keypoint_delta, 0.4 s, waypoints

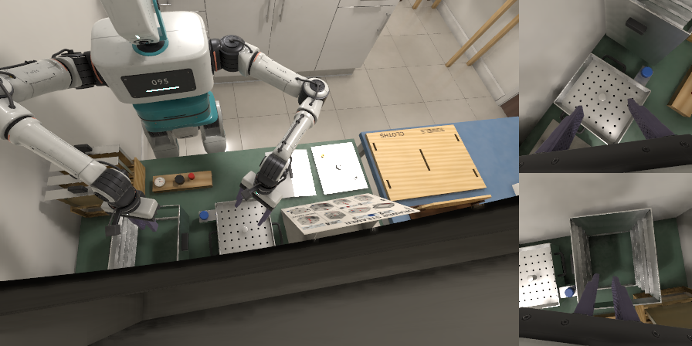R -289 804 146, 2 99 -17, -99 4 15, 27. L 29 861 208, -21 94 -27, -78 0 62, 93. Base. Camera 1056, 7 92 39, 100 -8 0

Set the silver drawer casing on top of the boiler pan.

R480505477499501499499501500 L440492488523501468502502526 B500500500
